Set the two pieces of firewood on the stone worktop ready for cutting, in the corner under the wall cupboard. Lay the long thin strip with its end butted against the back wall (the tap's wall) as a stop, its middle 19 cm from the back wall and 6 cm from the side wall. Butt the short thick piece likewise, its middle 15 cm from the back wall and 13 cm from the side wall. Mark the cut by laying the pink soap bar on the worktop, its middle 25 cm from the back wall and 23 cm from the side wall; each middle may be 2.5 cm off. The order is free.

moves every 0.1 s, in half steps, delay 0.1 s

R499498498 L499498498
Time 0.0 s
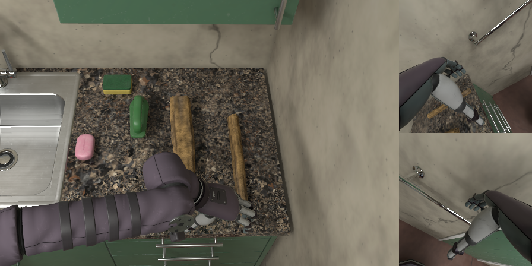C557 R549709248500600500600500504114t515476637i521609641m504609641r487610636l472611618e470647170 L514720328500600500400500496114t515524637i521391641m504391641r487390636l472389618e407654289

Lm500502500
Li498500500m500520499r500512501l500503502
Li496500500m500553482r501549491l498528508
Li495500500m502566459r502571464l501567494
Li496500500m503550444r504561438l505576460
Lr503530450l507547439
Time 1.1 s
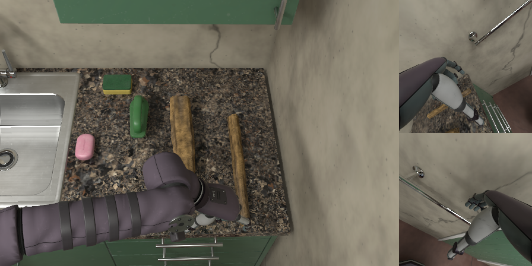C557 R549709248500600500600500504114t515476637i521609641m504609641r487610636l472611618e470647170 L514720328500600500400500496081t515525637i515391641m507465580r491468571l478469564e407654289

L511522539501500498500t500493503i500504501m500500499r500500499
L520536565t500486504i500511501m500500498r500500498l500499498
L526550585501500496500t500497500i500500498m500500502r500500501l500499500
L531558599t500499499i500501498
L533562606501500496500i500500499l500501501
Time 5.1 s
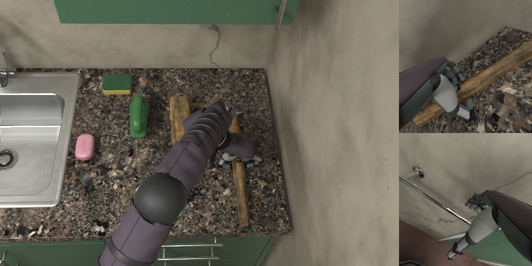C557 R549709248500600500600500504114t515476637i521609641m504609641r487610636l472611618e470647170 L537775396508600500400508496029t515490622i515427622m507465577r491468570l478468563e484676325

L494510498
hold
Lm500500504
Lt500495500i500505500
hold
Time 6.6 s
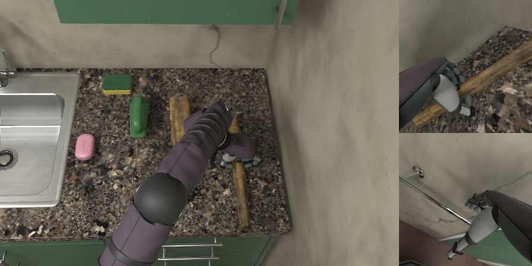C557 R549709248500600500600500504114t515476637i521609641m504609641r487610636l472611618e470647170 L537776396508600501400508496018t515482621i515434622m507464575r491467568l478468561e484676325

L492502498t500497500r500499496l500499497
L492492498m500500498l500499497
L494476500t500496500i501507498m500500497r500499497
L497458503i501507497m500500496r500499497l500499497
L502446507t500493499i501508497r500499497
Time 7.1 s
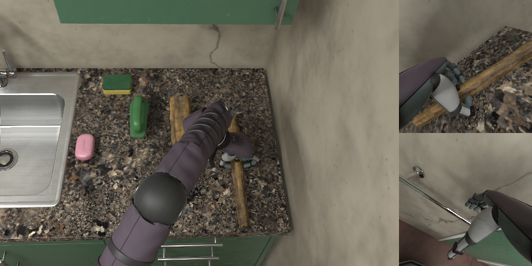C557 R549709248500600500600500504114t515476637i521609641m504609641r487610636l472611618e470647170 L536775397508600500400508495018t515483622i515435623m507464571r491466563l478467557e484676325

L503442509m500499497r500499497l500499497
L503454509
Lm500499497r500499498l499499498
hold
L498494499
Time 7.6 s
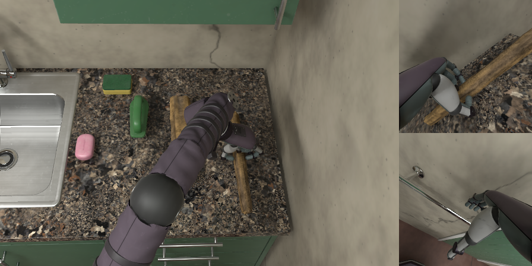C557 R549709248500600500600500504114t515476637i521609641m504609641r487610636l472611618e470647170 L537766399508600500400508496019t515483623i515436623m507463566r491465559l477465553e483674324

hold
hold
hold
Le483496507
Le469492514
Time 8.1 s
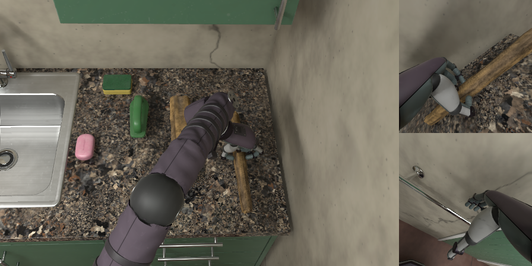C557 R549709248500600500600500504114t515476637i521609641m504609641r487610636l472611618e470647170 L537766399508600500400508496019t515483623i515436623m507463566r491464558l477465552e483674324

Le459492517
Le459492517
Le459494517
Le461496518
L499494498502500499500e461498518
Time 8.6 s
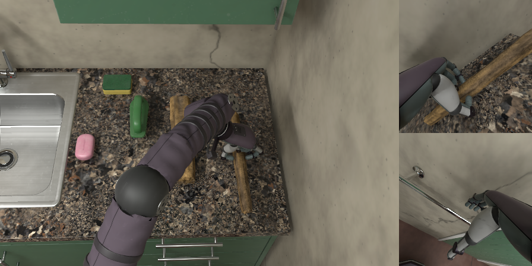C557 R549709248500600500600500504114t515476637i521609641m504609641r487610636l472611618e470647170 L537766399508600500400508496019t515483623i515436623m507463566r491464558l477465552e475673327

Le464500516
Le464500516
Le466502517
Le466502517
Le468504517
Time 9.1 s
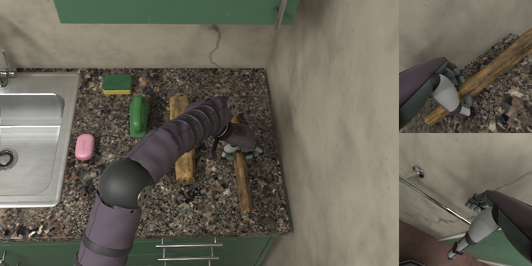C557 R549709248500600500600500504114t515476637i521609641m504609641r487610636l472611618e470647170 L537766399508600501400508496019t515483623i515436623m507463566r491464558l477465552e468672330

Le468506517
Le468508517
Le468508517
L499496498e467510519
Le467510519
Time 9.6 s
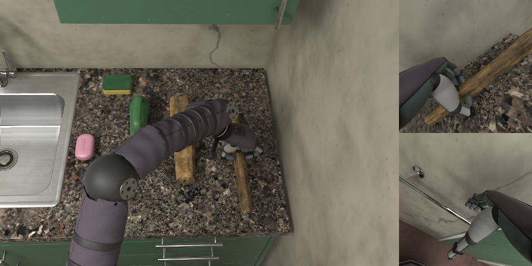C557 R549709248500600500600500504114t515476637i521609641m504609641r487610636l472611618e470647170 L537766399508600501400508496019t515483623i515436623m507463566r491464558l477465552e461673333

Le467512519
L501496502e473514519
L511496512501500498500e490520520
L527496527e509534526
L553494547499500496500e533554535
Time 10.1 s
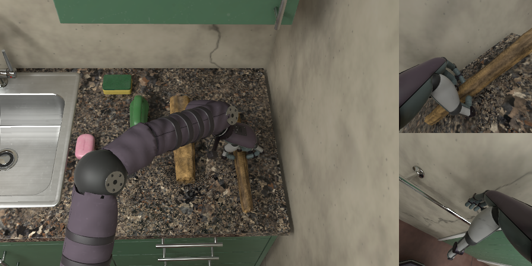C557 R549709248500600500600500504114t515476637i521609641m504609641r487610636l472611618e470647170 L538766400508600501400508495019t515483623i515436623m507463566r491464558l477465552e455675336

L571498568500500494500
L580502581502500492500
L574510587502500492500
L556522584
L532532581503500497500
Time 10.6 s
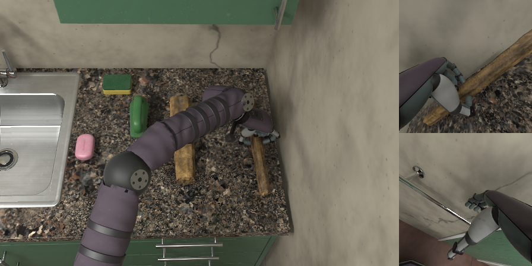C557 R549709248500600500600500504114t515476637i521609641m504609641r487610636l472611618e470647170 L553767415512599501401512496019t515483623i515436623m507463566r491464558l477465552e465691345

L515538576507500498500
L501534571515498498500
L496520568527496500500
L495506565539494501500
L494496563546492501500
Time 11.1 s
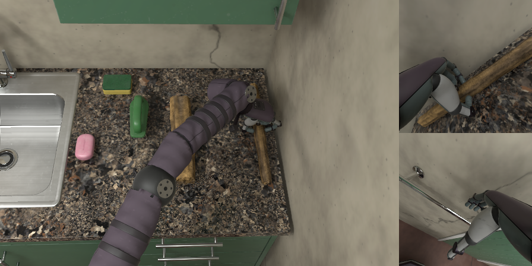C557 R549709248500600500600500504114t515476637i521609641m504609641r487610636l472611618e470647170 L556774431513599510401513496019t515483623i515436623m507463566r491464558l477465552e478712349

L494494561549492502500
L494494563549494502500
L494492561548494502500
L495494559542496500500
L496494555534496500500
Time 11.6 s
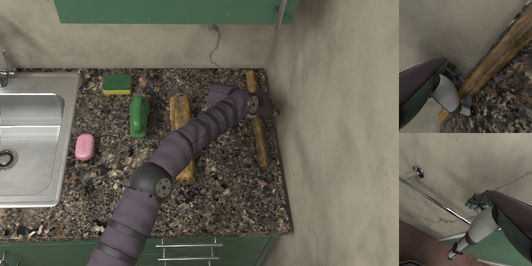C557 R549709248500600500600500504114t515476637i521609641m504609641r487610636l472611618e470647170 L555774446510591541401513496019t515483623i515436623m507463566r491464558l477465552e476708348

L496496547521498500500t500492497r500499499l500499500
L497502539513498500500t501497499i500502500m500500501r500499500
L497504530m500501503r500501502l500501502
L496506522
L494506513m500501503r500502503l500501503
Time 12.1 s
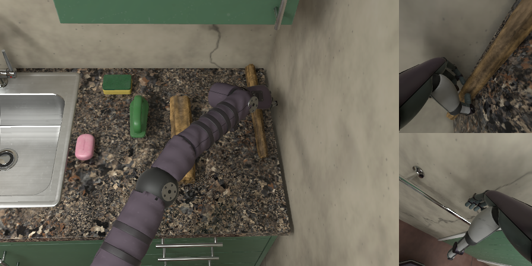C557 R549709248500600500600500504114t515476637i521609641m504609641r487610636l472611618e470647170 L555773455509584553401514496011t516478620i516439622m507463567r491464559l477465553e479714348

hold
hold
hold
hold
L498508499498500501500i500502499m500500501
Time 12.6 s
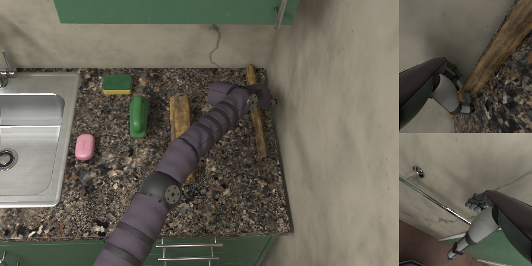C557 R549709248500600500600500504114t515476637i521609641m504609641r487610636l472611618e470647170 L554773457510584553401514496010t516477620i516439622m507464570r491466561l477466556e481718348

Li500501500m500500501
Lt500502500i500498500m500500499
Lt500504500i500496500m500500499
L497506495t499508501i499492500m500500501r500500501l500501501
Lt498509501i499491500m500501506r500501505l501502504
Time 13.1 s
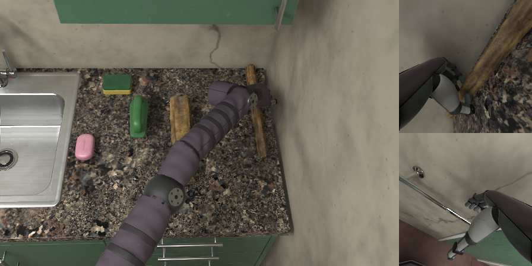C557 R549709248500600500600500504114t515476637i521609641m504609641r487610636l472611618e470647170 L554774457509585552401513496015t515480620i516435622m507464569r491466561l477466556e484721348

Lt499508501i499495500m500501507r500502506l501502505
Lt500503500m500501507r500502506l501501505
L499490496t501500500i500499500m500500505r500501504l500501503
L497476495
L494456492r500500502
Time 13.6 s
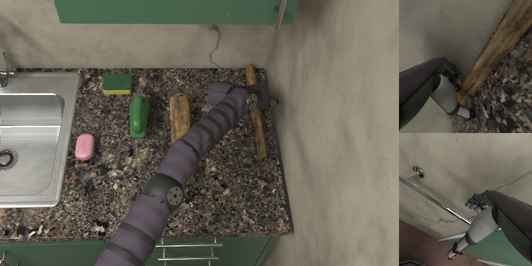C557 R549709248500600500600500504114t515476637i521609641m504609641r487610636l472611618e470647170 L554774457509585552401513496024t515487621i515429622m507465579r491468569l478468562e483720348

L487434488l500500501
L473416479
L447408467
L422408453t500502500i500499500
L402416443496500499500
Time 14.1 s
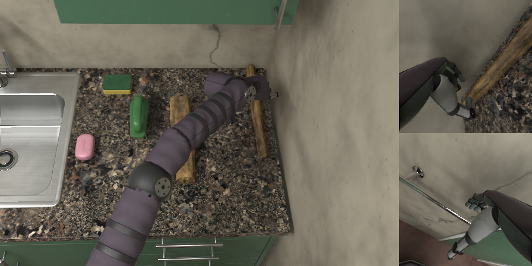C557 R549709248500600500600500504114t515476637i521609641m504609641r487610636l472611618e470647170 L550760454509585552401513496025t515487621i515428622m507465579r491468570l478468563e476706348

L390428435490500499500t500506505i500494506
L383448431480500498500i500495506
L378468428471502500500t500505507i500492511
L375490429463502497500t500507512i500495510
L375502429457502495500t500507511i500492511
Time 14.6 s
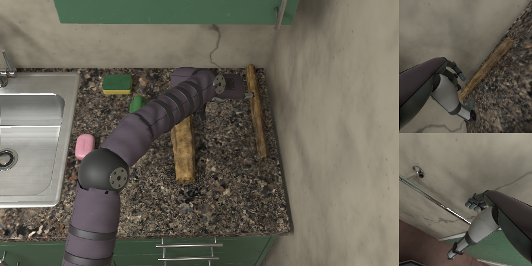C557 R549709248500600500600500504114t515476637i521609641m504609641r487610636l472611618e470647170 L527748441510589544401514494036t515494628i515420632m507465579r491468570l478468563e455680340

L375512431454502494500t501511509i501490506
L376514433454502494500t501505503i501494503
L378514434454502494500t503513502i500489501
L389514439457502495500t502506500i500495500
L412510452468502496500t501511500i500491500
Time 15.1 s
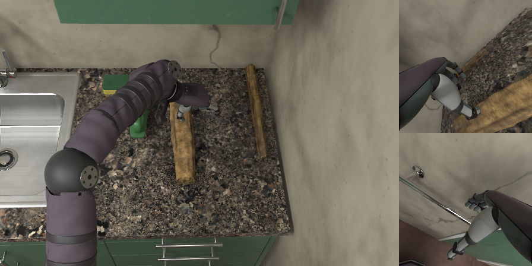C557 R549709248500600500600500504114t515476637i521609641m504609641r487610636l472611618e470647170 L502751425513598515402515491058t517509640i515406641m507465579r491468570l478468563e442674336

L438506469478502497500t497506500
L468502482486502498500
L484500491
hold
hold
